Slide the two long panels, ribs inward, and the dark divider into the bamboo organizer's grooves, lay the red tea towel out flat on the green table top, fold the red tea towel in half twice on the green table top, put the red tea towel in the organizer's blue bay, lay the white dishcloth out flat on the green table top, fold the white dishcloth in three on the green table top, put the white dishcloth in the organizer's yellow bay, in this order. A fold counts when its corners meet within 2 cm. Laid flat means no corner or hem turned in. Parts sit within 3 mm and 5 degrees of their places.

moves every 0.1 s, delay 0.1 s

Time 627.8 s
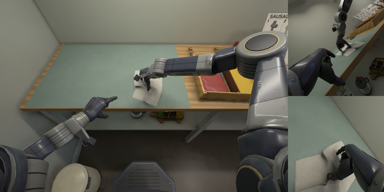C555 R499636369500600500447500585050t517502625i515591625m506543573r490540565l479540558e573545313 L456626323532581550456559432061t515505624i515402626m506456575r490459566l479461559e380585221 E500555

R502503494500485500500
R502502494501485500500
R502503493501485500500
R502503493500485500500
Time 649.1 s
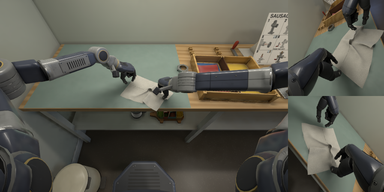C555 R522627344499600500473500596016t515525624i515568625m506544574r490540566l479539560e599545297 L477627367500600500413500450015t515474624i516432626m506457574r490460566l479461559e402556303 E500555

R505501506500516499500e490505509 L510502507
R504503507500516500500 L510503508
R504505507500516500500 L511504508
R504505507500517500500 L511504507
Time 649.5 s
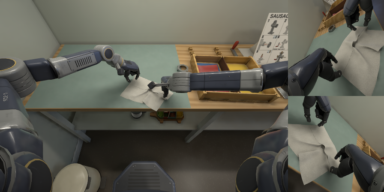C555 R525629347499600499497500600016t515525624i515569625m506544574r490540566l479539560e596549300 L482628372500600500413500450017t515476624i516431626m506457574r490460566l479461559e407558306 E500555

R504504506500516499500 L509504506
R503506504500510499500e491505507 L506506503
R501507502501505500500 L503507501
R501506500 L501506500
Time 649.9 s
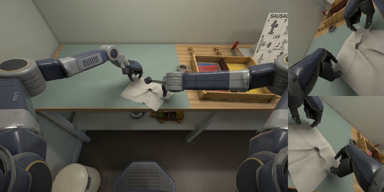C555 R526632350500600500517500598016t515525624i515569625m506544574r490540566l479539560e592553303 L485632374500600500413500450017t515476624i516431626m506457574r490460566l479461559e411561308 E500555

R500504499 L500504499
hold
hold
hold
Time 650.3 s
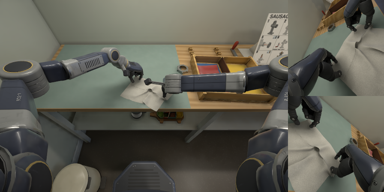C555 R526633350500600500518500598016t515525624i515569625m506544574r490540566l479539560e592553303 L485633374500600500413500450017t515476624i516431626m506457574r490460566l479461559e411562308 E500555

hold
R500500499 L500500499
R501501499 L500501499
R501502499 L500502498
R500504499 L500503498
R500505499 L500504499
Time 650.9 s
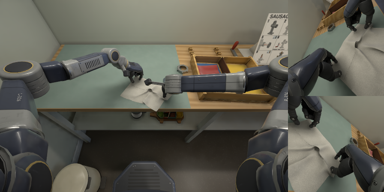C555 R526634350500600500518500598016t515525624i515569625m506544574r490540566l479539560e592554303 L485634374500600500413500450017t515476624i516431626m506457574r490460566l479461559e411562308 E500555

R500504499 L500504499
R500503499 L500503499
hold
hold
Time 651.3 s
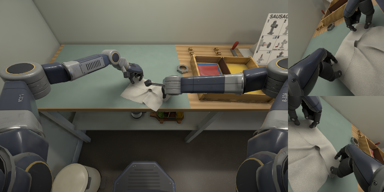C555 R526636350500600500518500598016t515525624i515569625m506544574r490540566l479539560e592555303 L485635374500600501413500450017t515476624i515431626m506457574r490460566l479461559e411564308 E500555

Li499500500
L500501499
hold
Rt501499501
R501502501500498500500 L499501499i500500499
R501502502500496500500 L498501500500499500500
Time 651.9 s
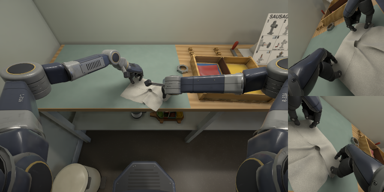C555 R526636350499600500516500599017t515524625i515569625m506544574r490540566l479539560e592555303 L485635374500600501413500450017t515476624i515431625m506457574r490460566l479461559e411564308 E500555

R501503503500494499500 L496501501500498500500
R501503505500492499500e502496499 L495501502500498500500e499498500
R501503506501490500500 L494501502500498500500t500499500i500499501
R502503506501489500500t500503499 L494501502500497500500t500495499i501503500m500500499r500500499l500500499
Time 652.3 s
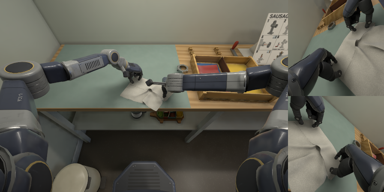C555 R526634353500600499504501600021t516520625i515569625m506544574r490540566l479539560e594552302 L484634375500600500415500448015t516474624i515431625m506457574r490460566l479461559e411562309 E500555

R503503507501489500500t500505499 L495501503500497500500t500492499i501507499m500500497r500500497l501500497
R503503507501489500500t499505499 L495501502500497500500t500495499i501506499
R503502507501489500500e502494498 L495501502500497500500t499498500i500502500m500500497r500500497
R502502507501489500500t499507499i500496500m500500499r500500499l500500499 L496501502500497500500m500500497r500500497l500499498
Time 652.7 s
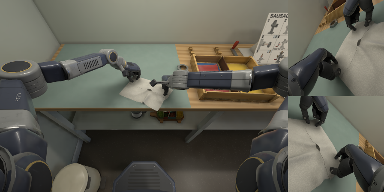C555 R527635356499600499487500599018t516523624i515569625m506544574r490540566l479539560e596550301 L482635376500600500417500444006t516468623i516436624m506457571r490460563l479461556e410561308 E500555

R502503507501490500500t500510498i501492498m500500497r500500497l500500497 L496501502500497500500t499502501r500499498
R502503507500491499500l501500497 L495501501500497500500i499499500r500499500l500499500
R501503509500493499500t500505499i500496499m500500497r500500497 L495501501500497500500m500500501l500500501
R499502510501495500500t499500501i499501501m500500497r500500497l501500497 L495501502500497500500m500500502r500500502l500501502
